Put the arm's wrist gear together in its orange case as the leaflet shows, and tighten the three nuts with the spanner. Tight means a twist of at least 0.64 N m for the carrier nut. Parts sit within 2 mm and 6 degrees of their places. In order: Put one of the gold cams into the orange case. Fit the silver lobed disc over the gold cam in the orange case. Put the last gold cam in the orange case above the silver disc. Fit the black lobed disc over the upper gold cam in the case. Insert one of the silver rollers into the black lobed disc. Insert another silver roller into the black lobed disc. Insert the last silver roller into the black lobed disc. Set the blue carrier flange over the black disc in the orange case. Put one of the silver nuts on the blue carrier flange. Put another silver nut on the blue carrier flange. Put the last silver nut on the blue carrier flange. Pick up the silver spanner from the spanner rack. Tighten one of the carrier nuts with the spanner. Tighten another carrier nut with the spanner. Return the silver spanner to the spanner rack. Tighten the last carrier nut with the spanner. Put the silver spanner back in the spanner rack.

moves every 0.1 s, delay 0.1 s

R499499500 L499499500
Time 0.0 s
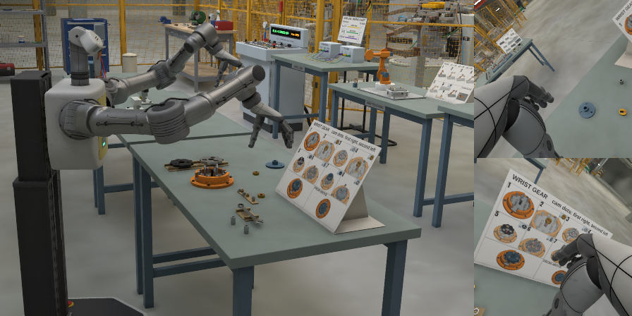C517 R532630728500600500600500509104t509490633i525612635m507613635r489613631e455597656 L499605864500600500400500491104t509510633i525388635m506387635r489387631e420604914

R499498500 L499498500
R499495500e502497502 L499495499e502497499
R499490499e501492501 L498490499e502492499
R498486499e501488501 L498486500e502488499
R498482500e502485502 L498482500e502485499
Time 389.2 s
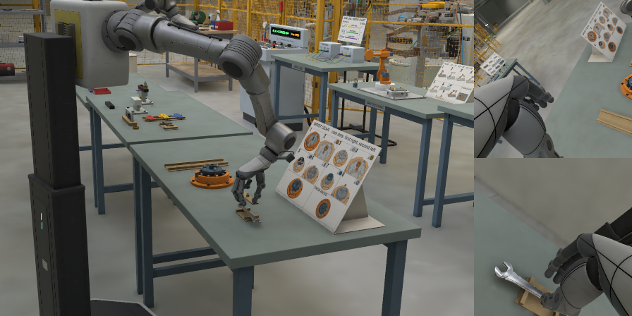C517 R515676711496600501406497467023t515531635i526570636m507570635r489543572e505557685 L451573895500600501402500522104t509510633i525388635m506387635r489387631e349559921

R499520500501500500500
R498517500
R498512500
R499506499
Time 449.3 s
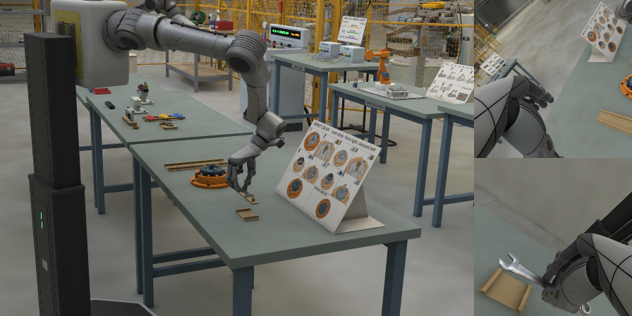C517 R511670721497600495406495466008t516538634i526562635m507563635r489547560e508553689 L451573895500600500402500522104t509510633i525388635m506387635r489387631e349559921

R510517471500499499500t495518494
R504519485t494518494
R501519495t494518494e502515509
R499518500t494518494e504515513
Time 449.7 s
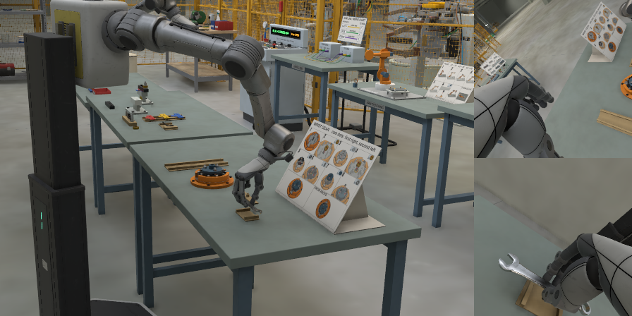C517 R515678710497600495406496466008t516538634i526562635m507563635r489547560e507558689 L451573894500600501402500522104t509510633i525388635m506387635r489387631e349559921

R499516501t494518494
R498509501t494518493
R499502500t494518493
R499499500t494518494
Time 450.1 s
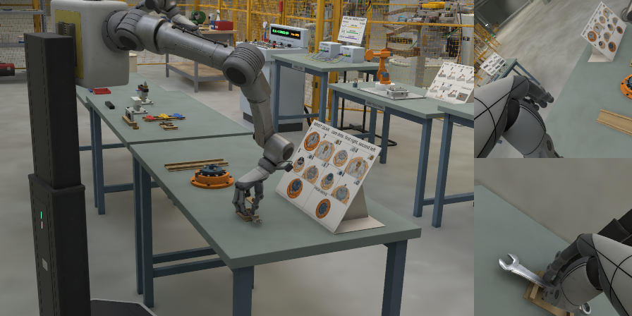C517 R515684710497600495406496466008t516538634i526562635m507563635r489547560e507562691 L451573895500600501402500522104t509510633i525388635m506387635r489387631e349559921

Rt494518494
Rt496514496i499493498m500494498
Rt498505498i500498499m500498499
Rt500500499i500501500m500501500
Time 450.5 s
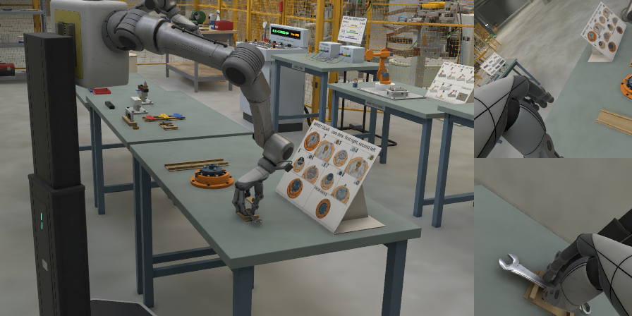C517 R515684710498600495406496466009t516537634i526562636m507563635r489547560e507561691 L451573895500600501402500522104t509510633i525388635m506387635r489387631e349559921

Rt500499500
Ri500501500m500501500
Rt500499500i500501500m500501500
Rt500498500i500503500m500503500
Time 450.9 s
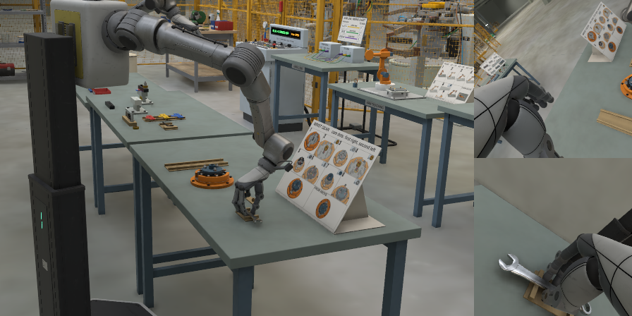C517 R515684710498600495406496466012t516535634i526563635m507564635r489547560e507562692 L451573895500600501402500522104t509510633i525388635m506387635r489387631e349559921

Rt499495500i500508500m500505500r500499503
Ri499508500r500497506
Rt500498500i499505500r500497507
R499498500i500501500r500498507
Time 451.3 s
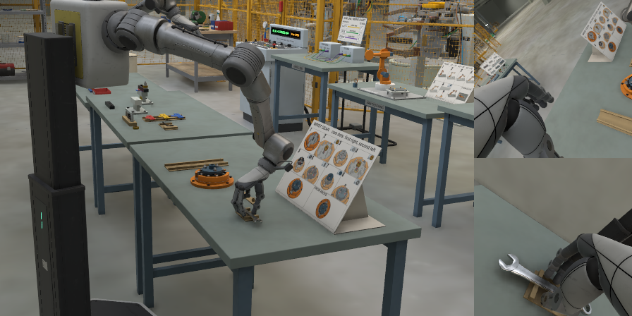C517 R515684710498600495406496466023t515531634i526571635m507569635r489544566e507562692 L451573895500600501402500522104t509510633i525388635m506387635r489387631e349559921

R499492500i500499500m500501500r500499505
R499484500
R499476499r500500502
R498470499
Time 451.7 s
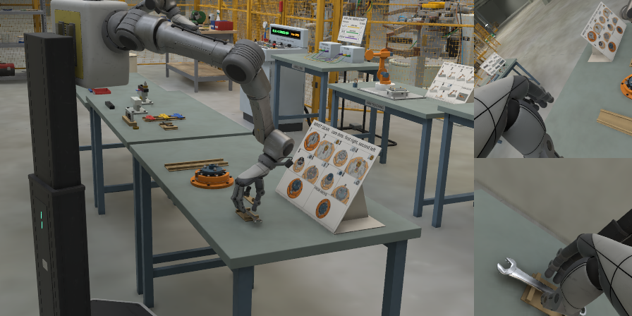C517 R515678710498600495406496465023t515531634i526570635m507570635r489543571e507557689 L451573895500600501402500522104t509510633i525388635m506387635r489387631e349559921

R498466500
R499466500
R499471500
R499478500
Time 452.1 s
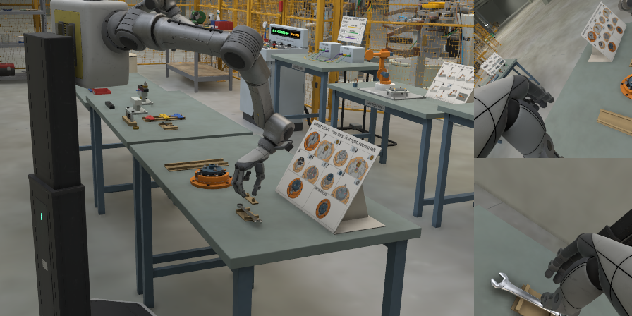C517 R515664710498600495406497465023t515531634i526570635m507570635r489543571e505547684 L451573894500600501402500522104t509510633i525388635m506387635r489387631e349559921

R499489500
R499496500
hold
hold
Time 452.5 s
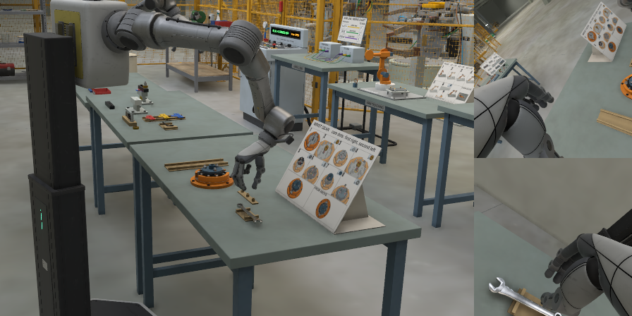C517 R515661710498600495406496466023t515531634i526570635m507570635r489543571e505545683 L451573894500600501402500522104t509510633i525388635m506387635r489387631e349559921

hold
hold
R498499500
R498499501
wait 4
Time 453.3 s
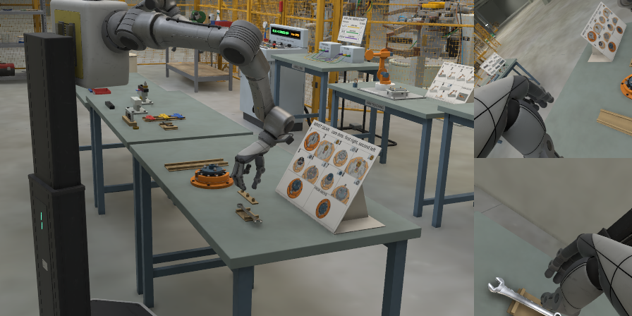C517 R515661711498600495406496466023t515531634i526570635m507570635r489543571e505545683 L451573895500600501402500522104t509510633i525388635m506387635r489387631e349559921

hold
hold
hold
hold
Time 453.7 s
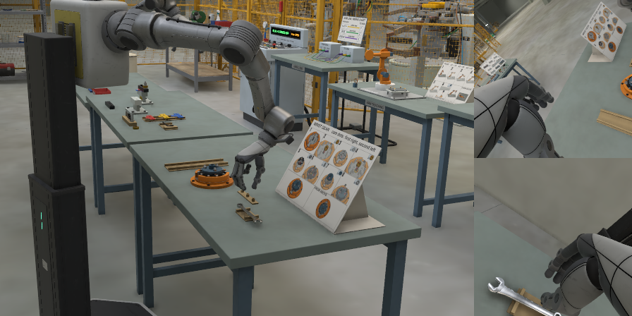C517 R515661711498600495406496466023t515531634i526570635m507570635r489543571e505545683 L451573895500600501402500522104t509510633i525388635m506387635r489387631e349559921

hold
hold
hold
hold
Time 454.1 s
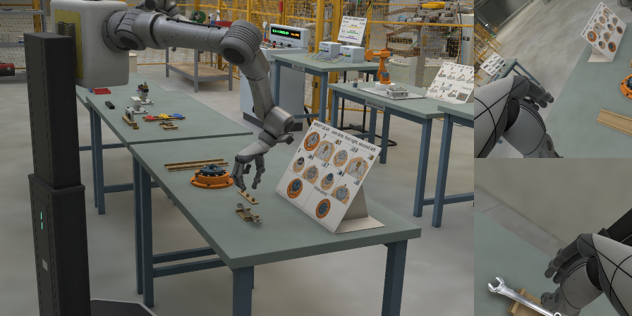C517 R515661711498600495406496466023t515531634i526570635m507570635r489543571e505545683 L451573895500600501402500522104t509510633i525388635m506387635r489387631e349559921

done
